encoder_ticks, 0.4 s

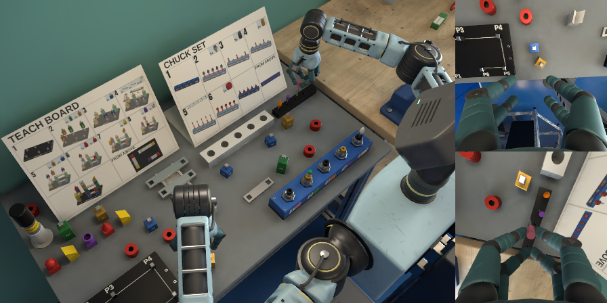R joints 86 41 -79 73 84 -96 14, 574 -262 130, 1 0 -100, 96 29 1, 7, tips 18 -12 131, 19 12 131, -19 4 130, -19 -7 130. L joints 83 100 -66 134 -77 101 -58, 308 361 190, -1 0 -100, -6 -100 0, 44, tips 19 30 131, 19 -30 131, -19 -29 131, -19 30 131. Torso joints 724. Base. Camera -25 554 1119, 44 -37 -82, -64 -77 0
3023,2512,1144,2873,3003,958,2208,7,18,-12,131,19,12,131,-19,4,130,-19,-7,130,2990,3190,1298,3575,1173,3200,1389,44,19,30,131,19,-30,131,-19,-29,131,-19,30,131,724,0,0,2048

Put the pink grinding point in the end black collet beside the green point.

3022,2535,1163,3135,3040,918,2448,0,18,-3,127,19,-2,125,-19,-9,124,-19,5,124,2989,3191,1296,3576,1171,3197,1388,44,19,31,131,19,-31,131,-19,-30,131,-19,29,131,725,0,0,2048
